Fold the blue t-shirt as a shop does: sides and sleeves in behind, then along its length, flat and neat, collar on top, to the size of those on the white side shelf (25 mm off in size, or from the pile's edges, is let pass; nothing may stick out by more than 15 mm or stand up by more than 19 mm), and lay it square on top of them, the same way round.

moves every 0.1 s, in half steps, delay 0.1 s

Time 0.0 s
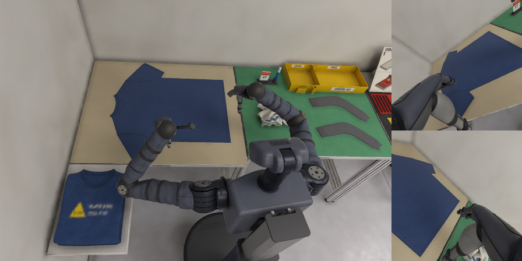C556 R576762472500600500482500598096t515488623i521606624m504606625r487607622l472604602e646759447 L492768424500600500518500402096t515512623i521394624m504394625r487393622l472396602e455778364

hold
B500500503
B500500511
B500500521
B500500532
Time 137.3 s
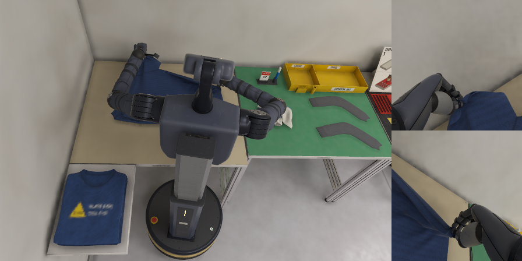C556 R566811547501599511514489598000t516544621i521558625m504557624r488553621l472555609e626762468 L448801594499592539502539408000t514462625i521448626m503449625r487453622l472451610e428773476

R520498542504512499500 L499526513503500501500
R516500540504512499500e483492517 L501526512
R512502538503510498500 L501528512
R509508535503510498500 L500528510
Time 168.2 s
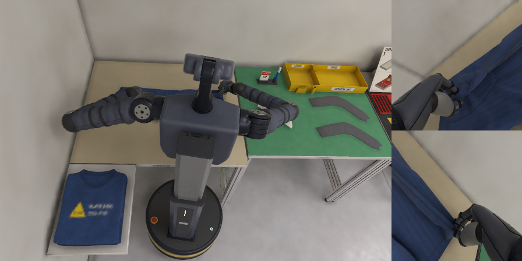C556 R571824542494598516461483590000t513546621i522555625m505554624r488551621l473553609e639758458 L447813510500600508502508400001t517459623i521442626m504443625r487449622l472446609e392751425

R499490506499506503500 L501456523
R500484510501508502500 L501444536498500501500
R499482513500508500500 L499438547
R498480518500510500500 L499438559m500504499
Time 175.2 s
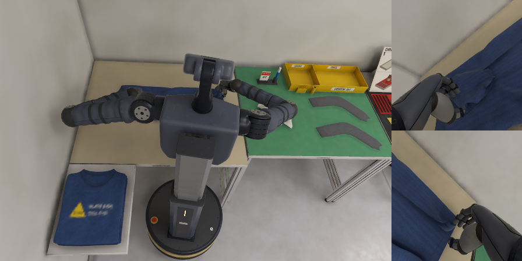C556 R572820540498600506478494597033t515523624i521570625m504570625r488571622l472572609e638758460 L448815511500600504502504400031t515477624i521430625m504430625r487429622l472428609e391748430

R507470500496514501500 L480466509493500500500e486434522
R512472496497514499500 L475468513493500500500e489440515
R518472495496514498500 L471470518494500499500
R520476494494512499500 L469474519494500499500
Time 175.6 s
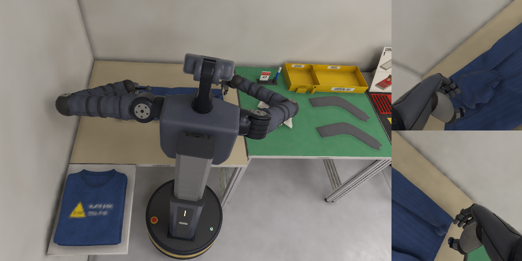C556 R574813539499600503488497599033t515523624i521570625m504570625r488571622l472572609e638755461 L443808513500600499502499400031t515477624i521430625m504430625r487429622l472428609e389735434

R523478494497510499500 L466478518496500501500
R520482494497508499500 L469482519496500501500
R517486496497508499500 L474488515
R511492498 L485494510
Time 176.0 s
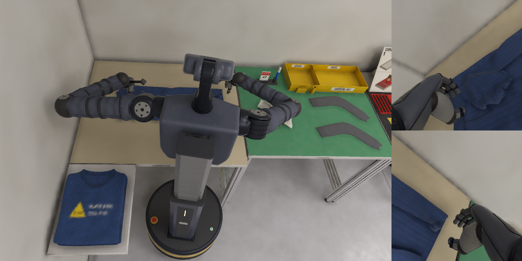C556 R578809538500600501496499600033t515523624i521570625m504570625r488571622l472572609e640753460 L436803517501600495502495400031t515477624i521430625m504430625r487429622l472428609e388735432

L495498503
hold
hold
hold
R500510500e501508502 L500510500e498508501
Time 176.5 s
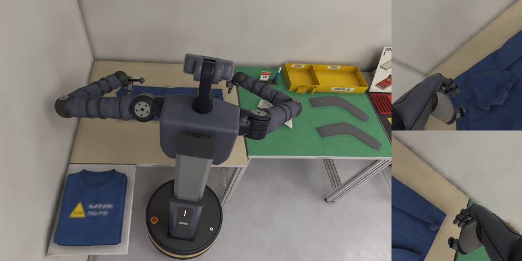C556 R579808538500600500497500600033t515523624i521570625m504570625r488571622l472572609e641753459 L435803518500600495502495400031t515477624i521430625m504430625r487429622l472428609e388735432

R500526500e501526502 L500526500e498524501
R500540500e500542500 L500540500e500540500
R500546500e499546498 L500544500e500546500
R500544500e500542500 L500542500e500544500
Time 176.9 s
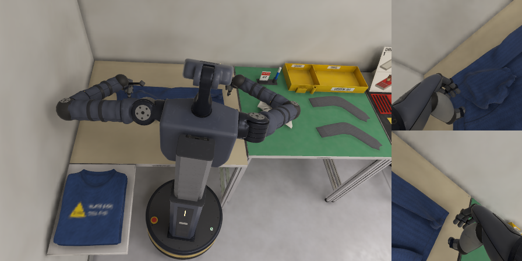C556 R579816538500600500497500600033t515523624i521570625m504570625r488571622l472572609e641760459 L435811518500600495502495400031t515477624i521430625m504430625r487429622l472428609e388742432

R500532500e500534500 L500532500e500536500
R500514500 L500516500e500518500
Le500504500
hold
